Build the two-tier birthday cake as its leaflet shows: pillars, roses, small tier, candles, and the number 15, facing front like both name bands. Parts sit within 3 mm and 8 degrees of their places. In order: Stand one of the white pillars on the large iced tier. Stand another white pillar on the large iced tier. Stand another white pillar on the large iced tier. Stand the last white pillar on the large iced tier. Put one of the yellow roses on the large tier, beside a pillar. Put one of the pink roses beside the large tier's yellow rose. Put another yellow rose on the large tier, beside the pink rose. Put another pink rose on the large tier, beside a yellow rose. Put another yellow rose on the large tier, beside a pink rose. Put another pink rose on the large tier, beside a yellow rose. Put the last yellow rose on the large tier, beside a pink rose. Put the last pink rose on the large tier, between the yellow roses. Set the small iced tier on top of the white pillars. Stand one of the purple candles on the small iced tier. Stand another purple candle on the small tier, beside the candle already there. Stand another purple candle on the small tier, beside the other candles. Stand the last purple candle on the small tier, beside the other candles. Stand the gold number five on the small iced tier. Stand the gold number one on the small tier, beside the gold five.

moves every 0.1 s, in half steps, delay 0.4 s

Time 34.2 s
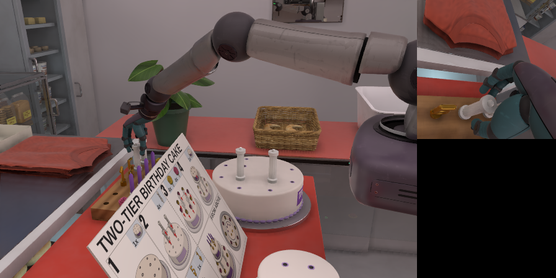C520 R440607521500600500424500566039t515520624i524574626m506574625r490540566l478539560e515516445

Rt500505500i500494500m500495500
Rt500505500i500494500m500495500
Rt500504500i500494500m500495500
Rt500504500i500493500m500495500
Rt500505500i500493500m500495500
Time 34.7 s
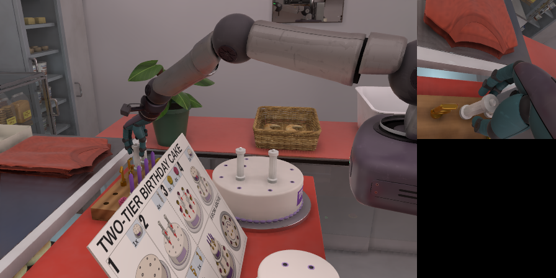C520 R440608521500600500424500566032t515523625i524569626m506570625r490540566l478539560e515517445

Rt500505500i500493500m500495500
Rt500505500i500493499m501495500
Rt500500499i500498499m501495500
R503496499t500503499i499496499m500499500
R503482499t501510497i498495498m499498498r500500499l501500499
